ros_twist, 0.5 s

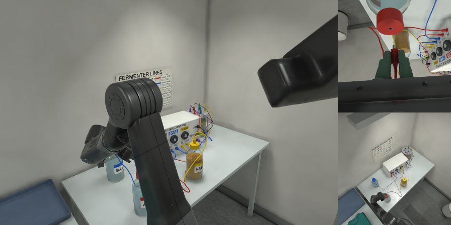R 521 -167 1045, -7 -69 -72, 100 -10 0, 12. Base. Camera -147 254 1537, 69 -64 -33, -68 -73 -3

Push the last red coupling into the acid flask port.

twist: {linear: {x: -0.003, y: -0.002, z: -0.004}, angular: {x: -0.02, y: 0.00, z: 0.00}}
gripper: {position: 0.000}
cmd_vel: {linear: {x: 0.000, y: 0.000}, angular: {z: 0.000}}
